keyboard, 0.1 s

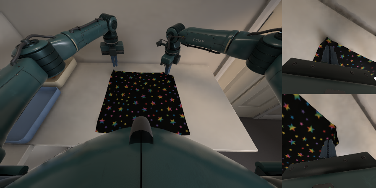R 151 397 479, 4 100 4, 61 -5 79, 2. L -151 377 523, -5 100 -1, 98 5 21, 2. Base. Head 0 52. Camera 1247, 0 78 62, 100 0 0

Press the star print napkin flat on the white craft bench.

R> f4 z4 L> f2 e3 z4
